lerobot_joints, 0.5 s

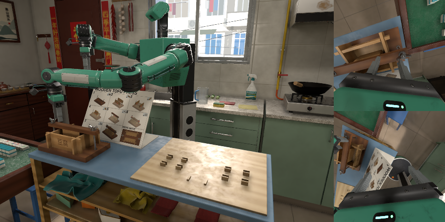R joints 105 27 -88 102 -76 95 -83, 535 -60 372, 0 -1 -100, -34 -94 0, 110. L joints 74 20 -73 63 -108 93 48, 737 137 155, 0 0 -100, 13 -99 0, 53. Torso joints 750. Base. Camera 824 1280 476, -51 -82 -27, -85 53 0
{"right_j1.pos": 104.6, "right_j2.pos": 26.7, "right_j3.pos": -88.3, "right_j4.pos": 102.3, "right_j5.pos": -75.8, "right_j6.pos": 95.4, "right_j7.pos": -83.4, "right_grip.pos": 100, "left_j1.pos": 74.2, "left_j2.pos": 19.6, "left_j3.pos": -73.2, "left_j4.pos": 63.3, "left_j5.pos": -108.3, "left_j6.pos": 92.9, "left_j7.pos": 48.5, "left_grip.pos": 48, "t1.pos": 750.2, "forward.pos": 0.0, "left.pos": 0.0, "turn_left.pos": 0.0}

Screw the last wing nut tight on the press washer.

{"right_j1.pos": 104.6, "right_j2.pos": 26.8, "right_j3.pos": -88.3, "right_j4.pos": 102.3, "right_j5.pos": -75.9, "right_j6.pos": 95.4, "right_j7.pos": -83.5, "right_grip.pos": 100, "left_j1.pos": 75.7, "left_j2.pos": 13.8, "left_j3.pos": -72.2, "left_j4.pos": 51.0, "left_j5.pos": -109.7, "left_j6.pos": 92.1, "left_j7.pos": 63.2, "left_grip.pos": 47, "t1.pos": 750.2, "forward.pos": 0.0, "left.pos": 0.1, "turn_left.pos": 0.1}
